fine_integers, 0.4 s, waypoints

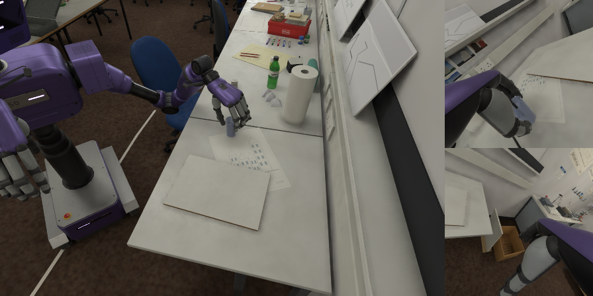R 661 52 320, 0 0 -100, 100 0 0, 168, tips 26 -18 216, 37 182 218, 7 183 219, -22 184 213, -49 181 180. L 592 869 73, 25 7 -97, -93 -25 -26, 77, tips 27 -26 218, 37 -130 220, 7 -129 219, -21 -131 213, -48 -155 191. Camera 1433 297 977, -58 36 -73, 53 85 0
66065,5191,31991,22216,22210,-19,16800,2616,-1841,21622,3688,18234,21832,693,18309,21930,-2194,18379,21282,-4912,18071,18004,59202,86899,7347,-23192,17811,-2338,7678,2651,-2616,21799,3696,-12974,21955,701,-12854,21928,-2138,-13130,21316,-4790,-15502,19144

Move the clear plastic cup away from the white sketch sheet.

66060,5187,31994,22215,22207,-8,16800,2614,-1840,21622,3689,18233,21832,692,18309,21930,-2195,18378,21282,-4913,18070,18005,59224,86898,7366,-23192,17812,-2340,6114,2657,-3416,21800,3688,-12088,21955,704,-12017,21927,-2202,-12100,21313,-4835,-15752,19061
